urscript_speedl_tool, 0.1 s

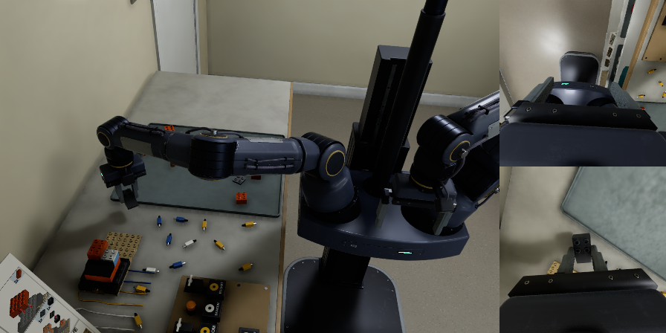R -319 843 868, 0 100 1, 85 0 53, 31. L 360 642 597, 0 100 0, -99 0 12, 110. Base. Camera 906, 2 64 77, 100 -4 0

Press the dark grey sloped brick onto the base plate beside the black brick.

speedl(in_tool([-0.051, -0.035, 0.000, 0.03, 0.00, 0.65]), a=5) # right
rq_move(255) # right
speedl(in_tool([0.000, 0.000, 0.000, 0.00, 0.00, 0.00]), a=5) # left
rq_move(0) # left
set_base([0.000, 0.000, 0.00])
